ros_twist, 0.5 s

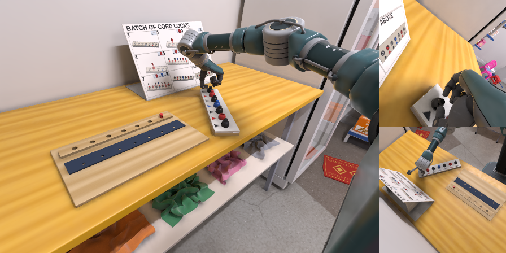R 647 -420 37, -4 -4 -100, -33 -94 5, 11, tips 18 28 107, 18 65 108, 6 44 71, -10 40 62, -22 39 55. Base. Camera 138 249 367, 57 -62 -53, -71 -70 4

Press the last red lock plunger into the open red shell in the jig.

twist: {linear: {x: -0.002, y: 0.032, z: 0.045}, angular: {x: 0.00, y: 0.00, z: 0.12}}
gripper: {position: 0.011}
thumb: {thumb_x: 0.000, thumb_y: 0.000, thumb_z: 0.000}
index: {index_x: 0.000, index_y: 0.000, index_z: 0.000}
middle: {middle_x: 0.000, middle_y: 0.000, middle_z: 0.002}
ring: {ring_x: 0.000, ring_y: 0.000, ring_z: 0.002}
little: {little_x: 0.000, little_y: 0.001, little_z: 0.003}
cmd_vel: {linear: {x: 0.000, y: 0.000}, angular: {z: 0.000}}
